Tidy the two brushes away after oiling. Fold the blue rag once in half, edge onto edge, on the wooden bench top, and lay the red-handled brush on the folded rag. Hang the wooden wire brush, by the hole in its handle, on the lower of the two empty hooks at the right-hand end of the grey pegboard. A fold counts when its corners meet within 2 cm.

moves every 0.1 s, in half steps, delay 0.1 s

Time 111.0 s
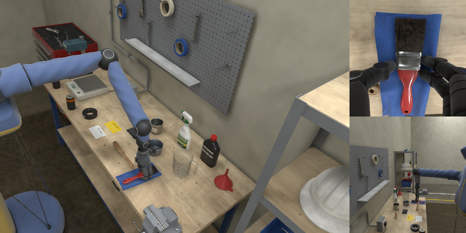C537 R486819519503600502554500416051t500463676i515537678m485536678e424672588

Rt500498500i500502500
hold
Ri500499500
hold
R497488500
R497474500
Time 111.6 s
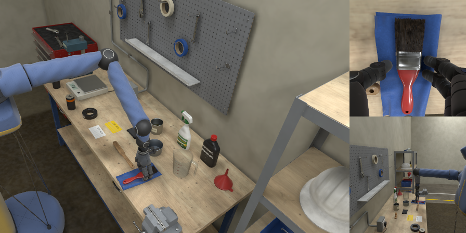C537 R486819519503600502554500416061t500457677i515541678m485541678e424672588

R497470500
hold
hold
hold
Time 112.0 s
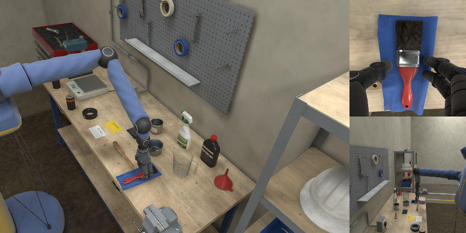C537 R486816519503600502554500416061t500458677i515540678m485541678e423669588

R497496500
R497484500t500509500i500495500m500492500
R497466500t500510500m500490500
R493444503500504500500t500506500i500495500m500495500
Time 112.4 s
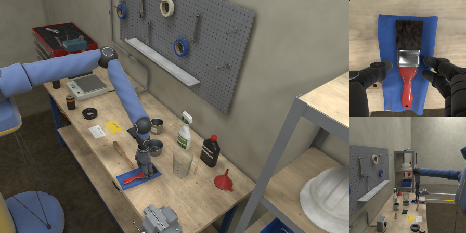C537 R486815519503600502554500416058t500459677i515539678m485539678e423669588

R488428506500512500500t500504500i500495500m500495500e492448501
R483438510500524500500i500495500
R478466514499532502500t500503499i500499500m500498500
R474492516500536503500t500506498i500497499m500496499
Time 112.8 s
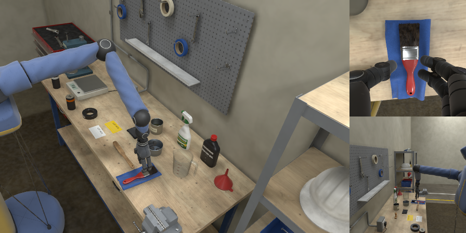C537 R484803520504600502546500411042t500467677i515533678m485531678e420658590

R474500519500538503500t500500499i500498500m500499500
R476500517500538500500t500498500
R474498519500538500500t500497501m500501500
R473498517500538500500m500501500e495488504
